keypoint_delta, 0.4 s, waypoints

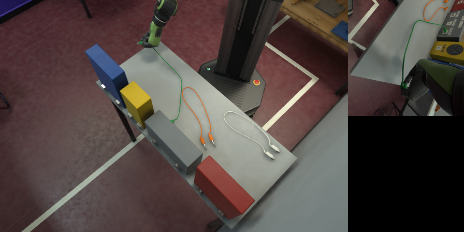R -178 948 859, -76 60 23, 13 49 -86, 2, tips 14 34 124, 17 56 125, 7 46 63, -10 44 56. Camera 1029, -3 90 44, 100 3 0

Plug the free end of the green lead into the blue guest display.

R499500499502503497501499505t505513496i501487495m500500499
